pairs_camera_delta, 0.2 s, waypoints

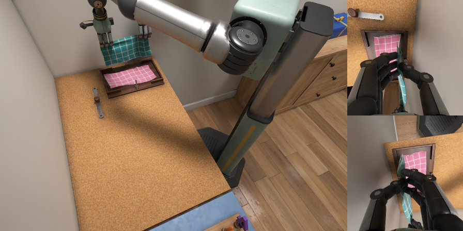R -160 -429 1118, -7 58 81, 36 77 -52, 0, tips 0 -6 142, 23 0 144, 0 11 146, -23 -1 144. L -349 -379 1063, -14 44 89, -34 -86 37, 0, tips 0 -6 141, 23 -23 146, 0 -22 147, -23 -18 145. Base. Camera 903, 7 -58 -81

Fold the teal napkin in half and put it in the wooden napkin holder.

R: position x=+1 y=+1 z=+0 grip=+1 thumb thumb_x=+0 thumb_y=+4 thumb_z=-2 index index_x=+0 index_y=+1 index_z=+0 middle middle_x=+0 middle_y=-4 middle_z=-1 ring ring_x=+0 ring_y=+0 ring_z=+0 | L: position x=+0 y=+1 z=+1 rotation rx=-0.1 ry=+0.1 rz=+0.0 thumb thumb_x=+0 thumb_y=-1 thumb_z=-1 index index_x=+0 index_y=-1 index_z=+0 middle middle_x=+0 middle_y=+6 middle_z=-1 ring ring_x=+0 ring_y=-1 ring_z=+0 | base forward=+0 left=+0 turn_left=+0.0
